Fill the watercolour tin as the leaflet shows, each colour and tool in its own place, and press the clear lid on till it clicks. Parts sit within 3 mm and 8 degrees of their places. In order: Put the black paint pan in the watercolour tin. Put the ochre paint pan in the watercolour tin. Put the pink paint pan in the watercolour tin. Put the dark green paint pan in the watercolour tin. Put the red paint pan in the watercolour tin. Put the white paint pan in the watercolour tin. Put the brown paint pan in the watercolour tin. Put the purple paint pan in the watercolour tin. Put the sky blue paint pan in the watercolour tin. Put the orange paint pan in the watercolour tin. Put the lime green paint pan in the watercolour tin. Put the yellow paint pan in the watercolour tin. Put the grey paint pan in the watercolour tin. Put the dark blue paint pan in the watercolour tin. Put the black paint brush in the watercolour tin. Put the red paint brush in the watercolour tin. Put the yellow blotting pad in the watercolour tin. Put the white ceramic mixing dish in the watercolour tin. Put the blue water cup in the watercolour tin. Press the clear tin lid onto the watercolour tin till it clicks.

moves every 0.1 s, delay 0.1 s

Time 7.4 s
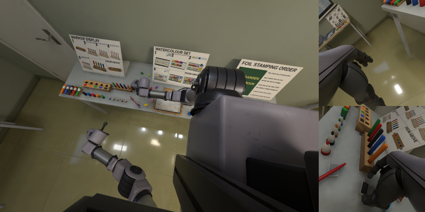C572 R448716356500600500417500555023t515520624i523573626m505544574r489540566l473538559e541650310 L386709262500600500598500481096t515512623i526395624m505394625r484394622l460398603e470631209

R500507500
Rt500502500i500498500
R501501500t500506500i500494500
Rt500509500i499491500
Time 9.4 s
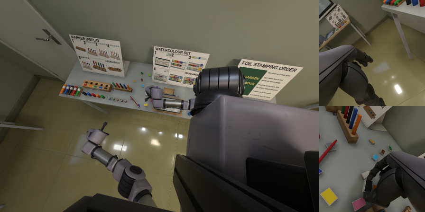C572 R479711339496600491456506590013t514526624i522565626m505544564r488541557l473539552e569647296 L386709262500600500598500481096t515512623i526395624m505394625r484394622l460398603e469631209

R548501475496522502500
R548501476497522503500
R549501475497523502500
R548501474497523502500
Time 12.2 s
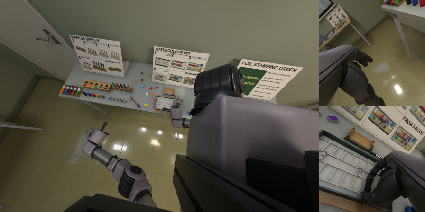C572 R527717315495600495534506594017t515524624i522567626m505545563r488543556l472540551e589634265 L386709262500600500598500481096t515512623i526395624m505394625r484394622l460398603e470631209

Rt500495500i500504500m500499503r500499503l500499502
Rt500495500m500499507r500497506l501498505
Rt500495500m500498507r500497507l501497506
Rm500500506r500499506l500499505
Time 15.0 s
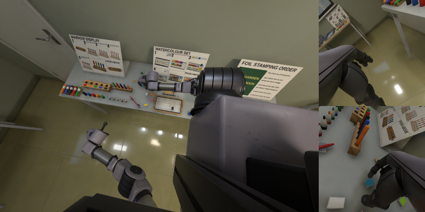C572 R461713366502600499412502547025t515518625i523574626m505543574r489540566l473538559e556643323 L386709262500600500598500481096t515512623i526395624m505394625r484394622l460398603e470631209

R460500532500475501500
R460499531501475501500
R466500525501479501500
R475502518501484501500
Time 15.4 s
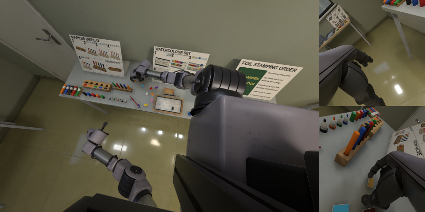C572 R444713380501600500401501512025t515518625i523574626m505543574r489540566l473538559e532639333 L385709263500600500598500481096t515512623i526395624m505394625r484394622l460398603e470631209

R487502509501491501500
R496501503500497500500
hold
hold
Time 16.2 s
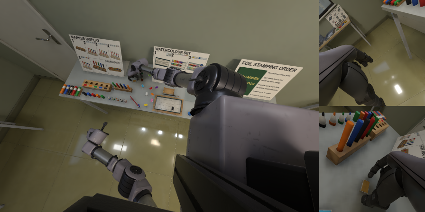C572 R439717384500600500400500503025t515518625i523574626m505543574r489540566l473538559e516634334 L386709262500600500598500481096t515512623i526395624m505394625r484394622l460398603e470631209

R500507501
hold
R500501500
Rt500504500i500498500
Rt500507500i499495500
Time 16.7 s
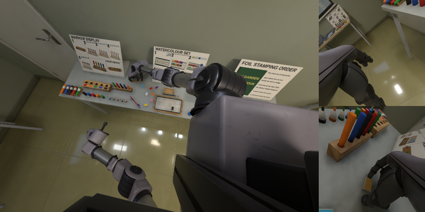C572 R440720384500600500400500504025t515518625i523574626m505543574r489540566l473538559e513634334 L386709262500600500598500481096t515512623i526395624m505394625r484394622l460398603e470631209

R500498499i499492500
R503486498501497501500t500506500i499495500
R507474494501493501500t500506500i499494500
R520476483502488502500t501503499i500497499
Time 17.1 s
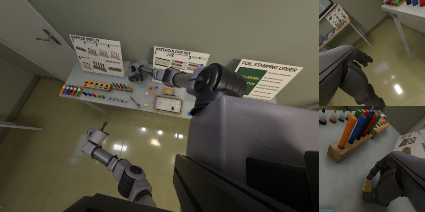C572 R440718383500600501400500502016t515525625i522568626m505543574r489540566l473538559e517635334 L385709262500600500598500481096t515512623i526395624m505394625r484394622l460398603e470631209

R531483471502483502500t501507498i499492498m500500498r500500499l500500499
R538493464501481502500t501512496i499488496m500500497r500500497l500500497
R538497464501481503500t501513496i499487496m500500497
R538500464501481503500t502513497i499486496m500500497r500500497l500500498
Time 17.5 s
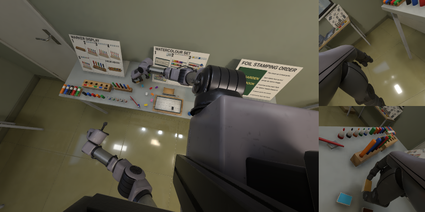C572 R451710373497600504402498480013t514527624i522566626m505544572r489540565l473538558e540635337 L386709262500600500598500481096t515512623i526395624m505394625r484394622l460398603e469631209

R539501464501481503500i499487496m500500497r500500497l500500498
R539501464500482503500m500500497l500500498
R539500464500482503500m500500497r500500497l500500498
R538500465500481504500
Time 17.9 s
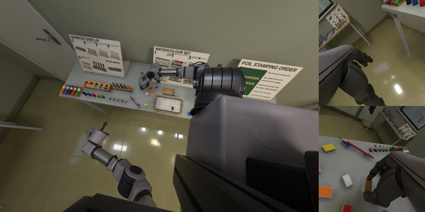C572 R468710358491599505411494454013t514527624i522566625m505544568r489540561l473538555e560629340 L386709262500600500598500481096t515512623i526395624m505394625r484394622l460398603e470631209

R539501464500481504500m500500497r500501497l500501498
R538501465500482503500
R537501466500481503500t503513497m500500497r500501498l500501498
R539501465499481503500
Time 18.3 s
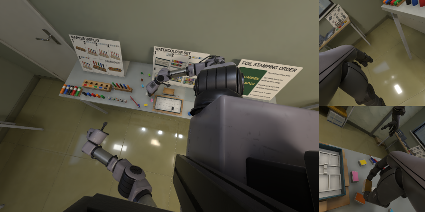C572 R483710342485599503427491432013t514527624i522566625m505544565r488541558l473539553e573620343 L386709262500600500598500481096t515512623i526395624m505394625r484394622l460398603e470631209

R539500465499481503500
R538501466499481503500m500501499r500502499l500501499
R536504467499482503500
R530509473498485502500
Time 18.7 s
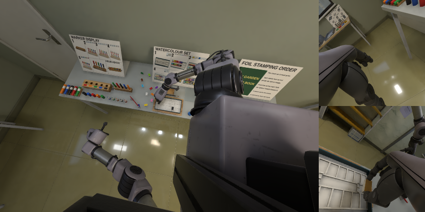C572 R500710327479598498450488414013t514527624i522566625m505544563r488542556l472540551e580612344 L386709262500600500598500481096t515512623i526395624m505394625r484394622l460398603e470631209

R522512480498488502500
R511509490499493501500
R503503497
hold
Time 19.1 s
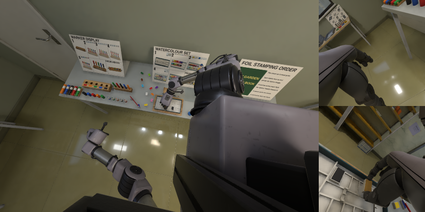C572 R510714318477597492466485407013t514527624i522566625m505545563r488543556l472540551e584615339 L386709262500600500598500481096t515512623i526395624m505394625r484394622l460398603e470631209

hold
R499500501500501499500
R498499501499503499500
R497503501
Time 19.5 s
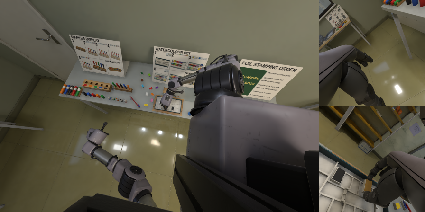C572 R510714318478597492466485407013t514527624i522566625m505545563r488543556l472540551e584615339 L386709262500600500598500481096t515512623i526395624m505394625r484394622l460398603e470631209

R499508500t504514497
R499508499
R500505500
R502502502501500499500
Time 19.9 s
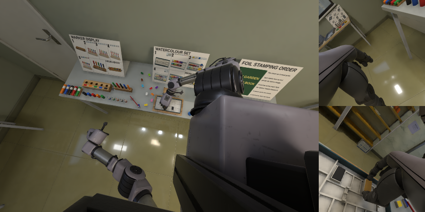C572 R509716318478597492464484408013t515527624i522566625m505545563r488543556l472540551e584618337 L386709262500600500598500481096t515512623i526395624m505394625r484394622l460398603e470631209

R503501502501500497500
R500502500502499490500
R496503499503498484500t502510497i499490497
R496502499503499487500t501503499i500496499
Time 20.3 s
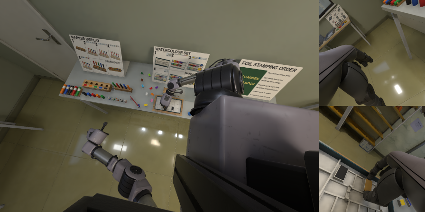C572 R509717319485599493463488408013t515527624i522566625m505545563r488543556l472540551e583620336 L386709263500600500598500481096t515512623i526395624m505394625r484394622l460398603e470631209

Rt500499500i500499500
Ri500501500
Rt501500500i500501500
Rt501499500i500501500
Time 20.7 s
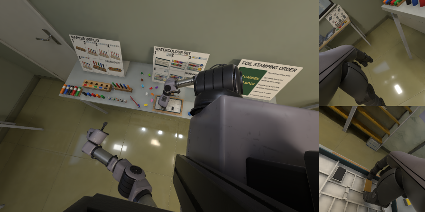C572 R509717318496600496463495407015t514525624i522567626m505545563r488543556l472540551e582624333 L386709262500600500598500481096t515512623i526395624m505394625r484394622l460398603e470631209

Rt501497500i501504500
Rt500495500i500506500
Rt500497500
Ri501506500
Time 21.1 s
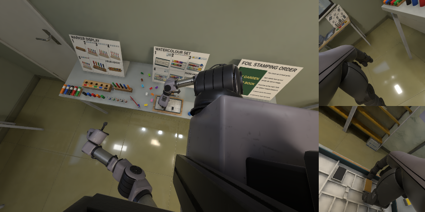C572 R509717319496600496463495407019t515523625i522569625m505545563r488543556l472540551e582624333 L386709263500600500598500481096t515512623i526395624m505394625r484394622l460398603e470631209

hold
R500498498i501506501
R500496498i501507501
hold
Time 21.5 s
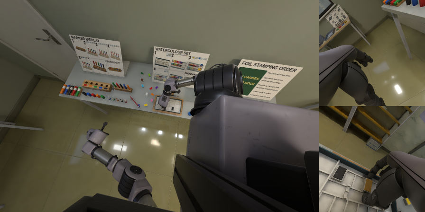C572 R509717319496600496463495407021t515521625i523570625m505545563r488543556l472540551e582624333 L386709263500600500598500481096t515512623i526395624m505394625r484394622l460398603e470631209

R499499499
hold
hold
R493492503
R484486508500500499500t500497500i501508501m500499503r500499502l500499502
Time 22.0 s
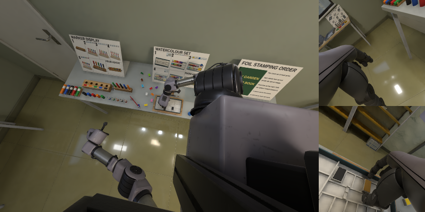C572 R509716319496600496463495407022t515521625i523572625m505545563r488543556l472540551e582623334 L386709262500600500598500481096t515512623i526395624m505394625r484394622l460398603e470631209

R471489516501500499500i500504501m500499506r500499505l501498505
R459496521502501499500t500498500i500498500m500500506r500499505l501498506
R455500523502501498500i500496500m500500506r500499505l500499505
R454500524m500500506r500499505l500500503
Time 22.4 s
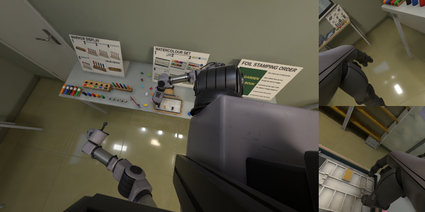C572 R495712326498600498462497407026t515519624i523576626m505544569r488542561l473538556e574626337 L386709262500600500598500481096t515512623i526395624m505394625r484394622l460398603e470631209

R463501520501500498500i500498500r500499504l500500502
R472502515r500499503
R484502507
R495501502501501500500l500500501
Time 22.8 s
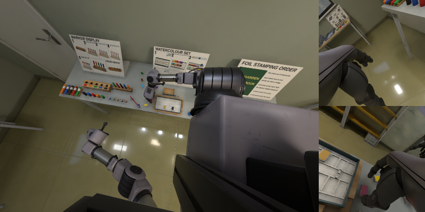C572 R481713334500600499462499407025t515519624i523574626m505544574r489540566l473538559e558635334 L385709262500600500598500481096t515512623i526395624m505394625r484394622l460398603e470631209

hold
R501500500501500500500
hold
hold
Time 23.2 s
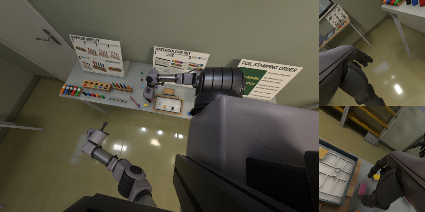C572 R480713334500600500462500408025t515519625i523574626m505544574r489540566l473538560e557636333 L386709262500600500598500481096t515512623i526395624m505394625r484394622l460398603e470631209

R500508501500499500500
R500516501
R500516500
R500512500
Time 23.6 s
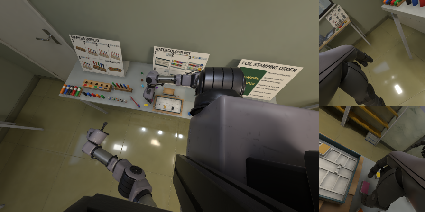C572 R480717334500600499463500407025t515519625i523574626m505544574r489540566l473538560e555638331 L385709262500600500598500481096t515512623i526395624m505394625r484394622l460398603e470631209

R500507501
R499503500
hold
R500500500
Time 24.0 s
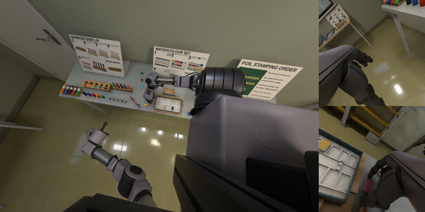C572 R480720334500600500463500407025t515519625i523574626m505544574r489540566l473538560e553639330 L386709262500600500598500481096t515512623i526395624m505394625r484394622l460398603e470631209

Rt500502500i500497500
Rt500505500i499494500
Rt500509500i500494500
Rt500507500i500494500
Ri500494500
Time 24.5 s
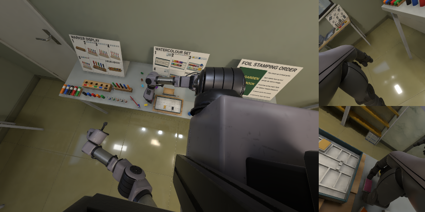C572 R480720334500600500463500407016t515525625i522568626m505544574r489540566l473538560e553639330 L386709262500600500598500481096t515512623i526395624m505394625r484394622l460398603e470631209

Ri500496499
Rt501507498i500492497m500500499r500500499l500500499
Rt501512497i499488496m500500497r500500497l500500497
R500498500t501514496i499488496
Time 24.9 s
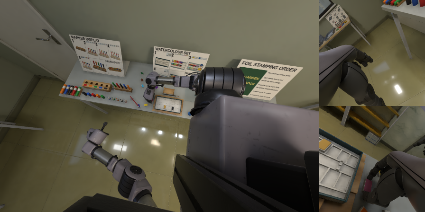C572 R480720334500600500463500407014t515526625i522566625m505544573r489540565l473538559e553639330 L386709262500600500598500481096t515512623i526395624m505394625r484394622l460398603e470631209

R503487500501500502500i499487496m500500497r500500497l500500498
R509476500502499503500t503513497m500500497r500500497l500500498
R525477498504499504500m500500497l500500498
R538483495505499505500m500500497r500500497l500500498
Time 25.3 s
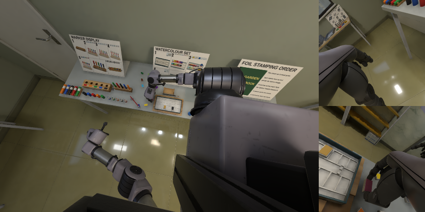C572 R483713334497600502463501407013t514527624i522566625m505544569r489540561l473538556e559635333 L386709262500600500598500481096t515512623i526395624m505394625r484394622l460398603e470631209

R547491493505499506500
R549497494504499506500m500500497r500501497l500501498
R549501494504499506500
R548504494505499506500m500500497r500501498l500501498
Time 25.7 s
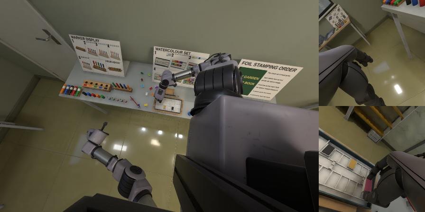C572 R502710332489599510464505407013t514526624i522566625m505544566r488541558l473538554e577616343 L386709262500600500598500481096t515512623i526395624m505394625r484394622l460398603e470631209

R538509495504499505500
R525512497503499504500
R513508498m500501499r500501499l500501499
R505503499
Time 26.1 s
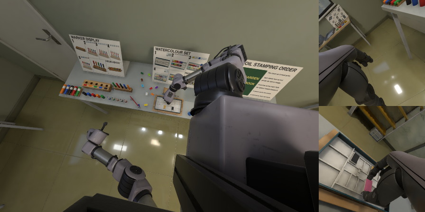C572 R517714330482597515465508407013t514526624i522566625m505544563r488542556l472539552e587605344 L386709262500600500598500481096t515512623i526395624m505394625r484394622l460398603e470631209

hold
hold
hold
hold
R499504500
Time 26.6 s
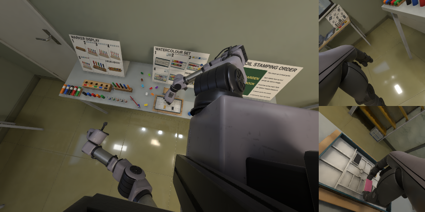C572 R517714330482597515465508407014t514526624i522566625m505545563r488543556l472540551e587606344 L386709262500600500598500481096t515512623i526395624m505394625r484394622l460398603e470631209

R499508500
R499508499
R500505500
R501502499500500499500
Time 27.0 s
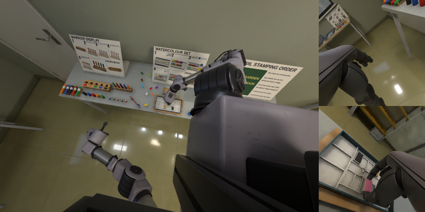C572 R517716330482597515465508407014t514526624i522566625m505545563r488543556l472540551e588609341 L386709262500600500598500481096t515512623i526395624m505394625r484394622l460398603e470631209

R502501498498501497500
R499502499494501491500
R497503501491501486500t502510498i499491498
R497502501493501489500t501504499i500497499
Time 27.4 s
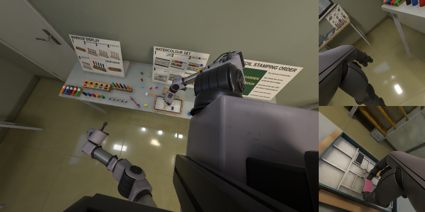C572 R517717330488599512465507407014t514526624i522565625m505545563r488543556l472540551e586612340 L386709263500600500598500481096t515512623i526395624m505394625r484394622l460398603e470631209

Rt500501500i500501500
Rt500500499i500501500
Ri500501500
Rt500499500i500502500
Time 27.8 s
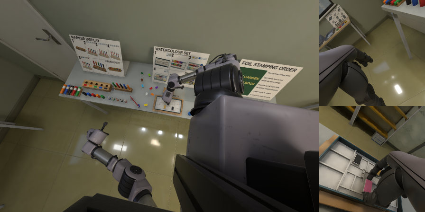C572 R517718330497600506465504407016t514524624i522566625m505545563r488543556l472540551e583615341 L386709262500600500598500481096t515512623i526395624m505394625r484394622l460398603e470631209

Rt500497500i500504500
Rt500496500i500504500
hold
Rt500496501
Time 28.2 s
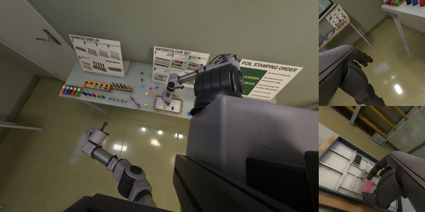C572 R517718330497600506465504407019t514523624i523570625m505545563r488543556l472540551e583615340 L386709262500600500598500481096t515512623i526395624m505394625r484394622l460398603e470631209

Rt501496501
R500498500
R501496500
hold
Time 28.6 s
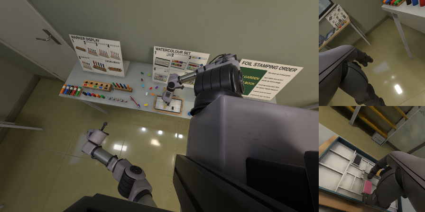C572 R517717330497600506465505407021t514521624i523571625m505545563r488543556l472540551e583614341 L385709262500600500598500481096t515512623i526395624m505394625r484394622l460398603e470631209

hold
hold
R499499501
Rt499498500
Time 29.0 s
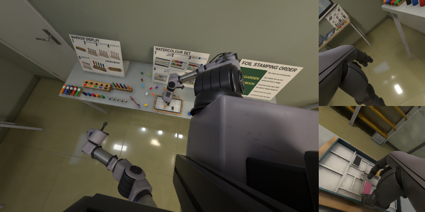C572 R517717330497600506465505407022t515520625i523571625m505545563r488543556l472540551e583613341 L386709262500600500598500481096t515512623i526395624m505394625r484394622l460398603e470631209

R499498502500501500500
R495489507500506500500
R489480515500512500500t499496500i500502500m500499502r500499502l500499502
R479484527499520500500t500498500i500503500m500499506r500499505l500499504
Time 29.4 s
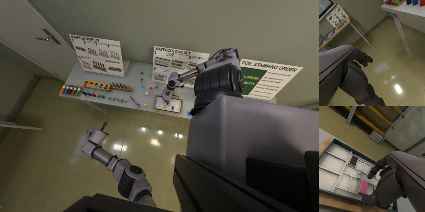C572 R515713332498600506459505409024t514519624i523571625m505545563r488542556l472540551e582610344 L386709262500600500598500481096t515512623i526395624m505394625r484394622l460398603e470631209

R468492537498528500500t501500500r500497506l500499504
R463498542499532500500m500500506r500498506l500499505
R464499543499533500500m500500506r500499505
R464500544499533501500l500499503
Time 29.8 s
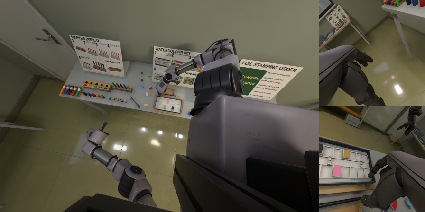C572 R502710348501600505425504434025t515518624i523573625m505544570r489539563l473538557e576604352 L386709262500600500598500481096t515512623i526395624m505394625r484394622l460398603e470631209

R464501543500533501500m500500503
R464501544500534501500r500500501
R464501543500533501500
R464500543500532501500
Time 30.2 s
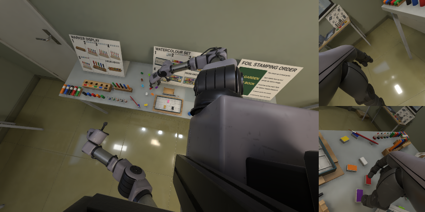C572 R486710367502600502403502477025t515518624i523574625m505543574r489540566l473538559e571613349 L386709262500600500598500481096t515512623i526395624m505394625r484394622l460398603e470631209

R464500543500533501500
R464501543501533501500
R464501543501533501500
R464502543501533501500
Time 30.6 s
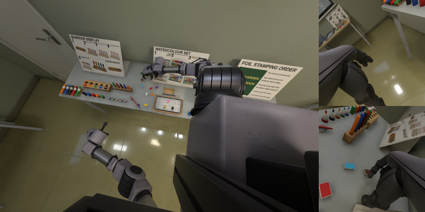C572 R471710385501600500403501525025t515518624i523574625m505543574r489540566l473538559e560627343 L386709262500600500598500481096t515512623i526395624m505394625r484394622l460398603e470631209

R464503543501533501500
R471506534501527500500
R478510525501521500500
R488508513502512500500
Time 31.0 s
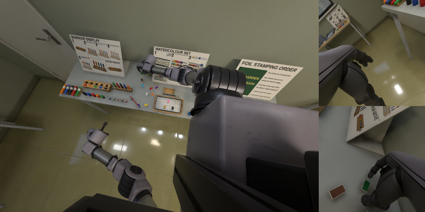C572 R457711402499600498423501564025t515518624i523574625m505544574r489540566l473538559e537635337 L385709262500600500598500481096t515512623i526395624m505394625r484394622l460398603e470631209

R496504503
hold
R500501499
hold
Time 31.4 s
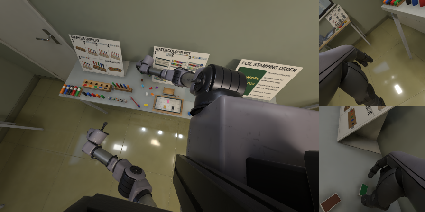C572 R455713404499600500428500569025t515518624i523574625m505544574r489540566l473538559e529636335 L386709262500600500598500481096t515512623i526395624m505394625r484394622l460398603e470631209

hold
hold
R500500499
hold
hold
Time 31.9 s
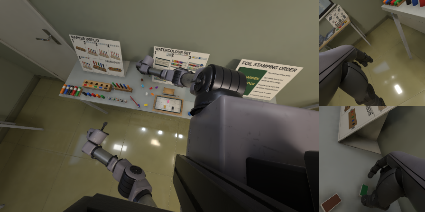C572 R455713404499600500428499569025t515518624i523574625m505544574r489540566l473538559e529637335 L386709262500600500598500481096t515512623i526395624m505394625r484394622l460398603e470631209

hold
R500509499499501499500
R500517498
R500517498500501500500
R501512500
